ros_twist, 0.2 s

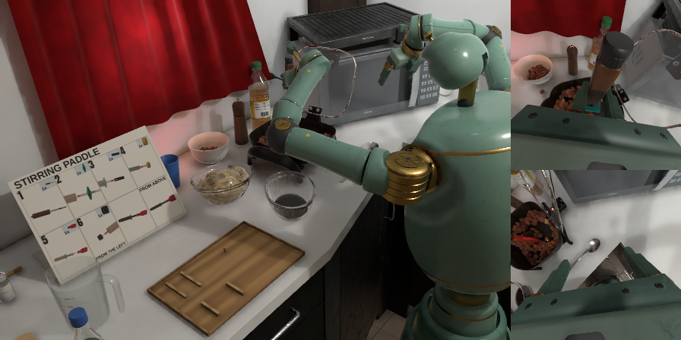R 441 -202 1194, 48 -12 -87, -26 -96 -1, 98. L 667 52 1193, 80 -25 -54, -29 -96 1, 26. Base. Camera -498 1089 1801, 69 -51 -51, -63 -77 -8

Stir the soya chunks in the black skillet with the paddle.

right_twist: {linear: {x: 0.000, y: 0.000, z: 0.000}, angular: {x: 0.00, y: 0.00, z: 0.00}}
right_gripper: {position: 0.098}
left_twist: {linear: {x: 0.022, y: 0.100, z: 0.003}, angular: {x: 0.02, y: 0.00, z: 0.02}}
left_gripper: {position: 0.000}
cmd_vel: {linear: {x: 0.000, y: 0.000}, angular: {z: 0.00}}
